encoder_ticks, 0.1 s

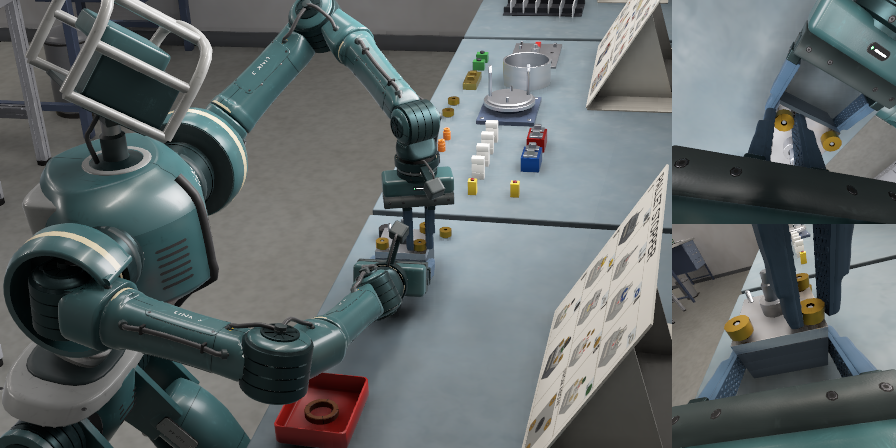R joints 83 11 -102 93 -37 10 -63, 397 218 27, -5 95 -29, 100 5 0, 84. L joints -40 141 41 109 123 -70 154, 428 219 74, 0 0 -100, -95 -30 0, 20. Torso joints 280. Base. Camera 798 -1342 943, -28 84 -46, 96 28 -7
2997,2173,891,3110,1630,2159,1332,84,1591,3649,2517,3283,3446,1252,3802,20,280,0,0,2048

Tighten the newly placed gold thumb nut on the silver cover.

2997,2174,891,3111,1629,2158,1331,74,1587,3646,2521,3283,3441,1250,3773,0,280,0,0,2048
